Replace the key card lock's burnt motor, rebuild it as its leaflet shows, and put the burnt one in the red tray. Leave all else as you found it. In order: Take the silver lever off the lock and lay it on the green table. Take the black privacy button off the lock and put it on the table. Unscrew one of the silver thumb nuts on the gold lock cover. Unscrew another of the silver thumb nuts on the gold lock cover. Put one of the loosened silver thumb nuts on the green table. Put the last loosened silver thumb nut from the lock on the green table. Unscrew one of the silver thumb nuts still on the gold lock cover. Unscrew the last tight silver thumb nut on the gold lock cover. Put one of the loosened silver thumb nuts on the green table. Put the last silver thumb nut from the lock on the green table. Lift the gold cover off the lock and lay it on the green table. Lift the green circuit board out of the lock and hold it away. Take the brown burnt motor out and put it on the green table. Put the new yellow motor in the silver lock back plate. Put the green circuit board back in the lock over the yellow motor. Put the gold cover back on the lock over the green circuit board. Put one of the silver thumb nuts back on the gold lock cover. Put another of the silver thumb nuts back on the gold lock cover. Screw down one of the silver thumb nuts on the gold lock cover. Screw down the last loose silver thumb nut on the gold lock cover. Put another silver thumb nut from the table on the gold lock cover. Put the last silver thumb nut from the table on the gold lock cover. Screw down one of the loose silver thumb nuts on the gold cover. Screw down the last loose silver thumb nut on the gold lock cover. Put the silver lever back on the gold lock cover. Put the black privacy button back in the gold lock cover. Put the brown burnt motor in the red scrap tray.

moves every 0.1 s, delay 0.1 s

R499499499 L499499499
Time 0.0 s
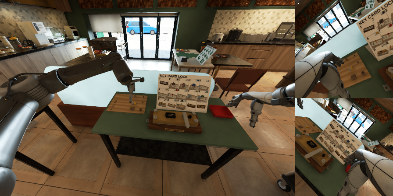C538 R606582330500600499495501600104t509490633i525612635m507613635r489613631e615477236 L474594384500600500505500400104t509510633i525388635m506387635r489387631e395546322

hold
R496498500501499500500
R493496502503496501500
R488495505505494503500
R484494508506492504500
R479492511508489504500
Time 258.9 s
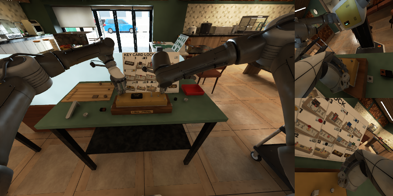C538 R524584383500600500547500588022t515530634i525568636m507568635r489547560e589507323 L456584380500600499425501566020t516468634i527431636m506432635r489453560e402532323

R501499499500462500500t499494500i500507500m500507500r500498505e532508488 L501498499500463500500t499506500i499492499m500493500r500502505
R501499499499456501500t500497500r500497507 L500498499500455500500i499493499r500501506
R501499498499454501500r500497507 L499498498501453500500i500497500m501498500r500501506e465482472
R501499498500453501500t500501500r500499506e528507485 L499498498501454499500r500501505
R501500499500453501500 L499498498501453499500i500501500r500501504
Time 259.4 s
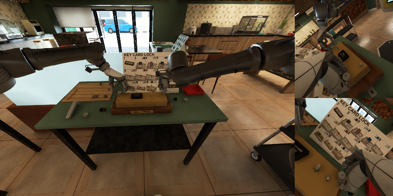C538 R524584383502600499475501597033t514525634i525575636m507575635r489543568e605511316 L455584380499600499400499499033t515474634i526423635m506425636r489455568e386524312

R501499500500456501500 L500499499501455499500t500500501i500501500r500501503e490466477
R501498500500460502500r500500501 L501499499502459499500
R500498500500462501500e502514505 L501499498502462500500
R500499500499464501500e503532512 L501499498501465500500
R500499499499465501500e500539516 L501499498501466500500e505489497
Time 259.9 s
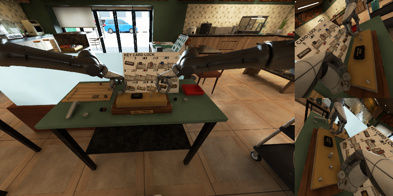C538 R524584383502600501415501552033t515526634i525575636m507575635r489543571e611513313 L455584380499600499429499429033t515474635i526424636m507425636r489457571e382506301

R500499499499463501500 L501499498501464500500
R498499499499458500500 L499499499501458500500
R498499498499455500500 L499499500501455500500
R499499498499453500500e462521527 L500499500501454501500
R499499499498453499500 L501499499501453501500
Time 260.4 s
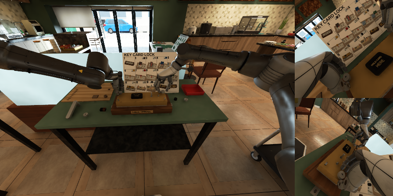C538 R524584383501600501402501479033t515526634i525575636m507575635r489543571e606530322 L455584380501600499497499400033t515474635i526425636m507425636r489457571e385503302

R499498499499453499500 L501499499500453501500e542489522
R499500498499458499500e452506520 L500500499500458501500
R499501497499468499500 L501501498500469502500
R499501497499480499500e472500509 L501501498500481502500
R499500498
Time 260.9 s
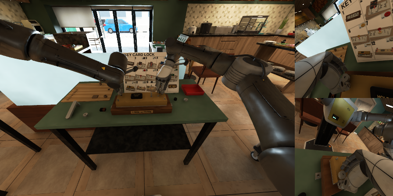C538 R524584382500600501440501420033t515526634i525575636m507575635r489543571e585535333 L455585380501600500563500422033t515474635i526425636m507425636r489457571e402499310

L500499498499498501500
R499499498500500499500
hold
hold
Rt500501500i500497500m500499500 Lt500498500i500502500m500502500
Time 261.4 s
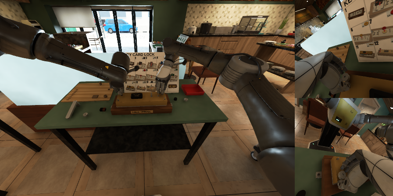C538 R523584382501600501443501418033t515526634i525575636m507575635r489543571e582534333 L455585379500600500566500425033t515474635i526425636m507425636r489457571e405498311

Rt501505500i500494500m500496500 L500500499t501494500i500505500m500505500
Ri500494499m500496500 Li500506500m500505500
R500499499500501500500t501504500i500494499m500495500 L500499499500501500500t501495500i500506500m500506500
R500499499500502500500t501504500i500495500m500495500 L500499499500502500500t500500499i500506500m500506500
R500499499500502500500i500499500m500495500 L500499499501502500500i500506500m500506500
R500499499500503500500t500499500i500502500m500495500 L499499499501503500500i500506500m500501500
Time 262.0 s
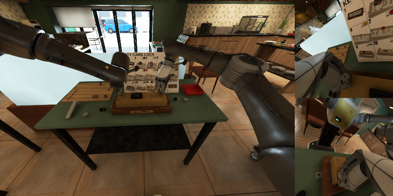C538 R523584382501600500442501418021t515531634i526568635m507569635r489543571e582534333 L456585379500600500565500424021t515469635i526433636m507432636r489457571e405499311

R500499499500505500500t500503499i500497499m500499499 L500499499500505500500t500499500i499501499m500502499
R500499499500509500500t501510498i499493499m500497498r500500498 L500499499500509500500t501492499i499503499m500504498r500500499
R501499499500515500500t501514496i499492498m500495497r500500497 L500499499500515500500t501487497i499505498m500507497r500500497
R501499498501524500500t501512497m500494498r500500497 L500499499500524500500t501487497i499506498e479505492
R501499499501532500500t501512497i499493498r500500497 L500499498500532499500t501486496i499506498r500500497
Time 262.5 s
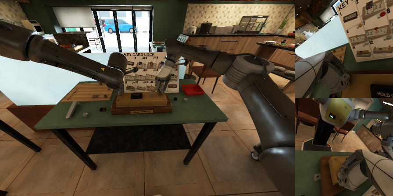C538 R523584382501600500431501428018t516533634i526567636m507568635r489544569e586534332 L455585380499600500553500415018t515469634i526436636m507434635r489457570e401499310

R500499499500536501500t501514496i498493498m499492497r500500497e532493485 L499499498500536499500t501485496i499507498m499507497r500500497
R500499499500537501500t501515495i498492497m499491496r500500497 L499499499500537499500t501484495i498508497m499509496r500500497
R501499499501537501500t501515495r500501497 L499499499500537499500t501484495r500500497e476508487
R500499500501537501500t501515496r500501497 L499499499500537499500t501485495r500499497
R501498500501537501500t501515496m500492497r500501497e520480482 L499499499500537499500t501485495r500499497
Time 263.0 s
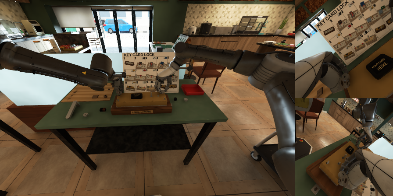C538 R524585383502600500401502483017t516534634i526566635m507567635r489544565e603529323 L456585380499600500492499400017t516468634i526435635m506434635r489457565e386503303

R501499500501537501500t501515495r500501497 L499499499500536499500t501485496r500499497
R501499500501536500500t501515495 L499499499500535499500t501485496r500499498
R501499500501535500500t501515495r500501499e502474487 L499499500500535500500t500485496e498507503
R501499500501535500500t501515496r500501499 L499499500500535500500t500486496r500498499e493525509
R500499500501536500500t501514496 L498499500500536499500t500485496
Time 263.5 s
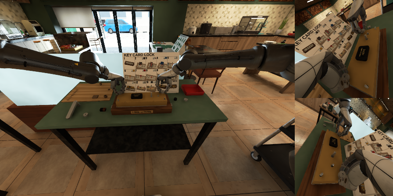C538 R524585383501600499413502549017t516534634i526566635m507567635r489546561e610516315 L456585380499600500432499427017t516467634i526435635m506434635r489455561e382504300

R500499500501536500500t501514496 L498499500499537499500t500485496
R501499499502536500500t501515496 L499499500499537499500t500486496i498510497
R501499500501537500500t501515496 L500499500499537499500t500486496e512530522
R500499500501537500500t501515496 L500499499500537500500t500486496
R500499500501537500500t501515495 L500499499500537500500t500486496
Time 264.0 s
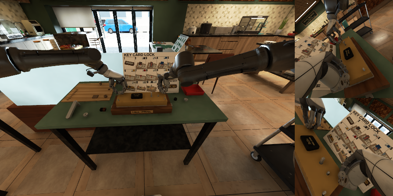C538 R524585383500600499462501593017t516534634i526566635m507567635r489546560e608511314 L456585380500600500401500485017t516467634i526434636m506434635r489453560e381522308

R500499499500536500500t501515495e474495514 L499499500499536500500t499486496e529518526
R500499499500536500500t501516495i499493498 L500499500499536500500t499486496
R501499499500537499500t501516495 L500499499499537501500t499486496
R500499499500537499500t501516495e464493514 L500499500500537501500t499486496e541510524
R500499499500535499500t501516495 L500499500500535501500t499486496
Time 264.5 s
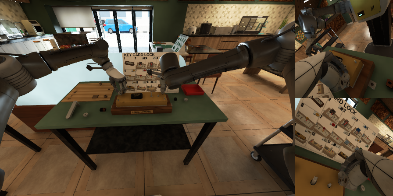C538 R524585383499600500529500596017t516533634i526565635m507567635r489546560e596509321 L456585380501600500414501551016t516467634i526434636m506434635r489453560e395531320

R500499499500523499500t501516495 L500499499499523501500t499486496
Rt501516495 L500499500499509501500t499487496
Rt501516495m499494497 L500499499500502501500t499487496
Rt501516495 Lt498487496
Rt501516495 Lt498486496
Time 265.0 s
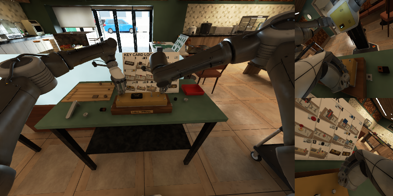C538 R524584382500600500559500581016t516533634i526565635m507566635r489546560e586507324 L456585380500600499436501577016t516467634i526434636m506434635r489453560e405532325

Rt500513496i498495498m500495498 Lt499489496i499508497m500507497
R501499499500499500500t500505499i499498500m500498500 L500499500500499500500t499496499i500503499m500503499
R501499500500497500500t500499500i501500500m500501500 L500499500500497500500t500501500i500499500m500499500
R501498499500495500500i501500500 L500498499500494500500
R500498499500492500500i500501500m500501500 L500498499500491500500t500501500i499500500
R500497499500487500500t500500499m500501500 L500497499500487500500t500501500i499500500m500500499
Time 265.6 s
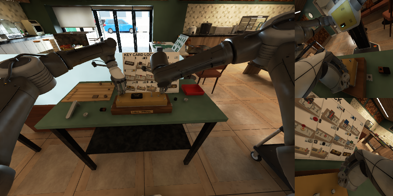C538 R524584382500600500556500583019t515531634i527566635m506567635r489546560e587507323 L456585380500600499433501574020t516468634i526433636m506432636r489453560e404532324

R500497499500481500500t500498500i500503500m500503500 L500496499500482500500t500503500i499498500m500498500e487495493
R501498498500471500500t499495500i500507500m500507500r500499503e526504490 L500497499500471500500t499506500i499493499m500492500r500501503e476491486
R501499499500460501500t499495500i500507500r500498506 L500498499501460500500i499492499r500502506
R500498499500454501500t500497500i499505500m501504501r500497507 L500498498501454500500i500494499r500503507
R500499499500453501500r500498507e531509485 L500498498501453499500i500499500m500499500r500502506e467481472
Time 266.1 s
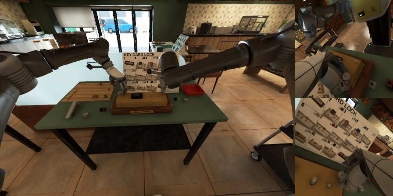C538 R524584383501600500513500599031t515526634i527573635m506574635r489545563e599509319 L456584380499600499407499537032t515473634i525426635m506425636r489455563e392528317

R501499499500453501500t500501500 L500498499501453499500r500501505
R501499499499453501500r500500503 L499499499501454500500e484469475
R501498499499456501500 L500499499501456499500
R501498500500459501500 L500498499501459499500e504460483
R500498500501462501500r500500501e503522508 L500499498501462499500e515456487
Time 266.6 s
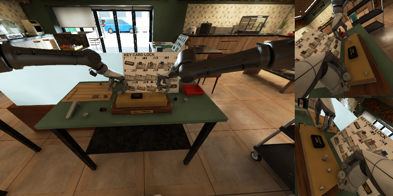C538 R524584383502600499434502575032t515526634i526575635m507575636r489543570e610510312 L455584380499600499411498454034t515474634i525424635m506424636r489457571e380513303

R499499500500465501500e504539514 L501499497501465500500e514469492
R500500499499466501500 L502499497501467500500e502496499
R499499499499462501500 L501500499501463500500
R498498499499457500500 L499500500501457500500
R499499498499454500500 L500499499501454501500
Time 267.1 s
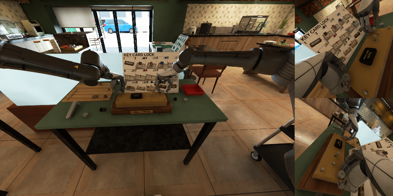C538 R524584383501600501401501516032t515526634i526575635m507575636r489543571e609524318 L455584380500600499460499408034t515474634i525424635m506424636r489457571e383502300

R500499499499453500500 L501499499501454501500
R500499499499453500500e453516527 L501499499501454501500
R499499498498454499500 L500499499500454501500
R498500498499461499500e453503519 L500499498500461502500e540492519
R498502498499472499500 L500501498500472502500
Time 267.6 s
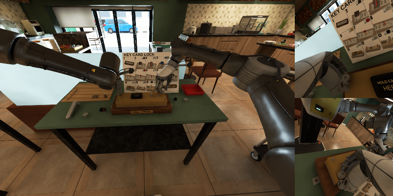C538 R524584383500600501423500436032t515526634i526575635m507575636r489543571e591534330 L455584380502600500544499410034t515474634i525424635m506424636r489457571e396500308

R499501497500484498500 L501501498500484502500
hold
hold
hold
R500499499
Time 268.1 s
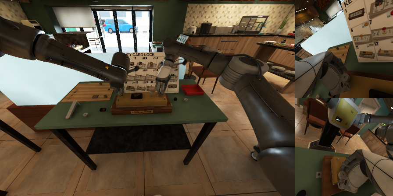C538 R524585382501600501443501418032t515526634i526575635m507575636r489543571e583535333 L456585379500600500566500425034t515474634i525424635m506424636r489457571e405499312

hold
Rt500502500i500498500m500497500 Lt500499501i501502500m501503500
Rt501504500i500495500m500494500 L500500499t501496501i501505500m501505500
Li500505500m500506500
Rt501504500i500495500m500494500 L500500499500501500500t501494500i500505500m500506500
R500499499500501500500i500495500m500494499 Lt501494500i500505500m500506500
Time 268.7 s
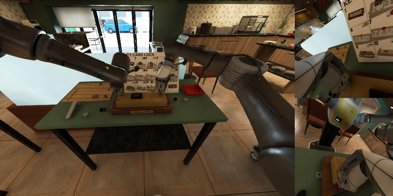C538 R524585382501600501443501418024t515530634i526571635m507570636r489543571e582535333 L456585379500600500566500425026t515471635i526429635m507429636r489457571e405499312

R500499499500502500500t500503500i500495500m500499499 L499499499500501500500t500498500i500505500m500506500
R500500499500502500500t501503500i500495500 L499499499500502500500t500500499i500505500m500501499
R500500500500503500500t500501500i500499500m500497499 L500500499500504500500i500505500
R500499499500506500500t500507498i499496498m499493498r500501498 L500500499500506500500t501496499i500501500m500503499
R500499499500511500500t501512496i498493497m499490497r500500497 L500499498500510500500t501489498i499503498m500506498r500500499
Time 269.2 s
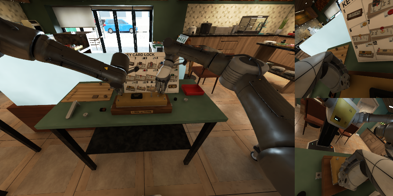C538 R523585382501600500441501420019t516532634i526567636m507569635r489543571e583535333 L456585380499600500563500423020t515470634i526435636m507433635r489457571e404499312

R500499499500517501500t501515495i498491497m499490496r500500497e513497496 L500499498500517500500t502485497i499505498m499508498r500500497
R500499499500526501500t501514495r500500497 L499499499500526499500t501484496i498507498m499509497e477505490
R500499499500533500500t501514496r500500497 L499499499500533499500t501484495r500500497
R500498499501536500500t501514496r500500497 L498499499500536499500t502482495i498508497m500510496r500500497
R500499499501537501500t500514496r500500497e531489483 L498500499500537499500t501482495r500500497
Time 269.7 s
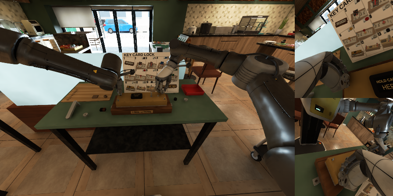C538 R523585383501600500415501448016t516534633i526566635m506566635r489544567e594532329 L456585380499600500530500405017t516468634i525435636m506434636r489457568e394501307

R500498499501537501500t500514496r500501497 L498500499500537499500t501482495r500500497e477508487
R500498499500537501500t500514496r500501497 L498499499500537499500t501482495r500499497
R500499500501537501500t500514496m501493497 L498500499500536499500t501482495r500499497
R500499500501537500500t500514496r500501498 L498500499500536499500t501482495
R501499500501536500500t500514496m500493498e508474485 L498500500500536499500t501483495r500499498
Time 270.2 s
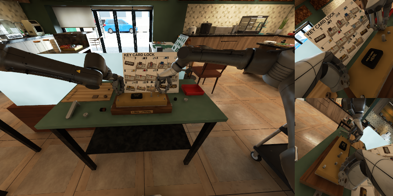C538 R523585383502600499401502514016t516534634i526566635m506566635r489544562e608523319 L456585379499600499463499407017t516467634i525435635m507434636r489456563e383504301

R501499500501535501500t500514496r500501499 L498499501500535500500t501483495i499509497e497510504
R501499499501535501500t500514496r500502499 L498499501500535500500t501483495r500498499
R500499499501536500500t500514496 L498500501500536500500t501483495
R500499499501536500500t500514496i498491497 L498499501500536499500t501483495
R500499500501537500500t500514496 L499499500499537499500t501483495
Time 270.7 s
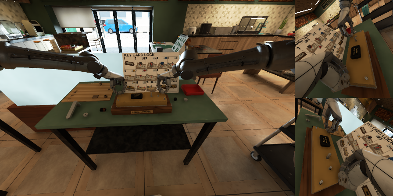C538 R524585383501600499430502572016t516534634i526566635m506566636r489547560e610512313 L456585380499600500414499450017t516467634i526435635m507434636r489454560e380512303

R500500500501537500500t500514496 L499499500499537499500t500483495
R500500500501537500500t500514496e482498511 L499499501499537499500t500483495m499511495e520526525
R501499500500536500500t500515495 L500499501500537500500t500483495
R501499500500536500500t500515495 L500499500500537500500t500484495
R500500500500537500500t500515495e469493515 L500499501499537500500t500483495e536514525
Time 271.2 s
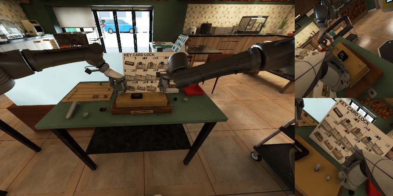C538 R524584383500600500491500600016t516533634i526565635m506566635r489547560e604511317 L456585380500600500401500516017t516467634i526435635m507433636r489453561e386527313

R500500499500537499500t500515495m500495497 L500499501499536501500t500484495
R500499499500537499500t500516495 L500499500500536501500t500484495
R500499499499533499500t500516495m500495498 L500499500500533501500t500484495
R500499499499520499500t500516495 L501499500500521501500t500484495
Rt500516495 Lt500484495i498510497m500512495
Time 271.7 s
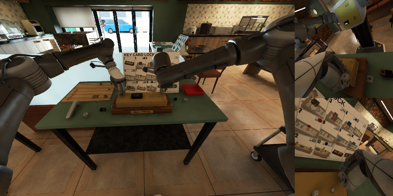C538 R524585383499600500554500584016t516533634i526565635m506565635r489547560e588508323 L456585380501600500431501573016t516466634i526435635m507433636r489453561e403533324

Rt500516495 Lt500484495
Rt500516495 Lt500484495
Rt499516495 L500499499500500500500t500484495
Rt499516495 Lt500484495
Rt499516495 Lt500484495
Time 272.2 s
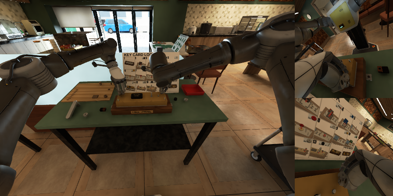C538 R524585382500600500559500581016t516533634i526565635m506565635r489547560e586507324 L456585379500600500436501577016t516467634i526435636m507433636r489453561e405533325

Rt499516495 Lt500484495
Rt499516495 L500499499t499484495
Rt499516495 Lt499484495
Rt499516495 Lt499484495
Rt499516495 Lt499484495i498509497
Rt499514496i498493498m500495498 Lt499485496i498508497m499510496
R501499499500499500500t500506498i499497499m500498499 L500499499500499500500t500493498i499504499m500505498
R501499499500498500500t500499500i500500499m500501500 L500499500500497500500t500501500i501500500m501500500
R500499500500495500500i500501500 L500499500500495500500i500499500m500499500
R500498500500492500500m500501500 L500498500500492501500t500501500
R500497499500488500500t500500499i500501500m500501500 L500497499500488501500t500501500i499499500m500500499
